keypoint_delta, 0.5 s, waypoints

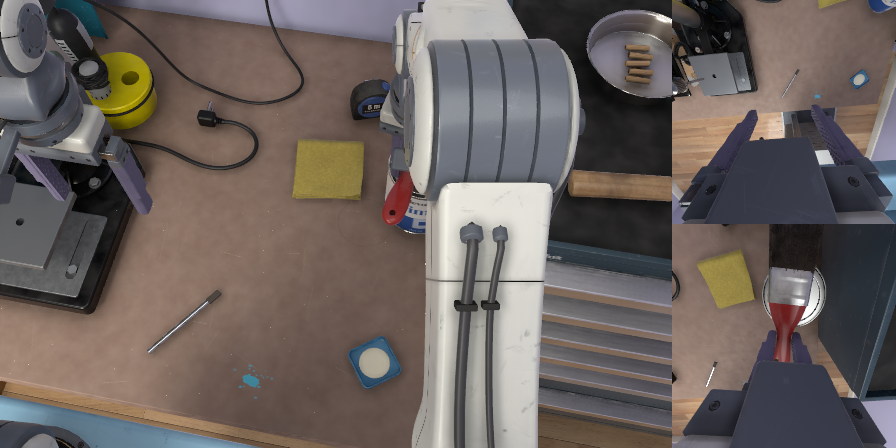R 86 749 452, 0 100 0, 93 0 -36, 22. L -253 592 331, 0 100 0, 98 0 -19, 80. Camera 924, -1 89 45, 100 1 0

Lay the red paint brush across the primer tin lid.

R519510504504499492493500509 L500500500
